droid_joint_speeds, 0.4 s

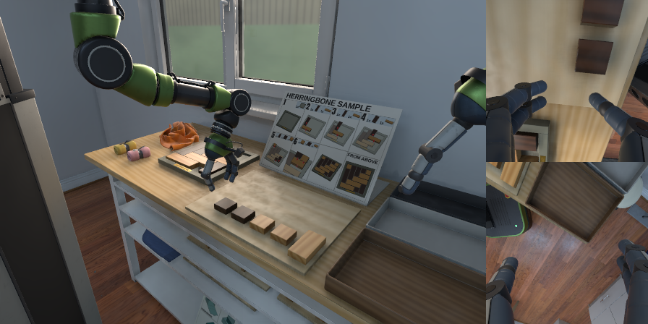R joints -13 60 15 9 -114 14, 659 -69 1074, 0 0 -100, 100 0 0, 126, tips 0 -75 146, 12 74 147, -12 74 147. L joints 37 -12 86 10 -111 17, 268 341 849, 1 4 -100, -61 -79 -4, 55, tips 0 38 145, 12 -34 146, -12 -34 147. Torso joints 837. Base. Camera 384 -430 1269, -6 91 -42, 100 6 -1

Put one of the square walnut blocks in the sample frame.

[0.00, 0.00, 0.00, 0.00, 0.00, 0.00, 0.00, 0.000, 0.000, 0.000, 0.000, 0.000, 0.000, 0.000, 0.000, 0.000, -0.32, 0.00, -0.08, 0.19, 0.14, 0.30, 0.55, 0.000, 0.000, 0.000, 0.000, -0.005, 0.000, 0.000, -0.005, 0.000, 0.000, 0.000, 0.000, 0.000]
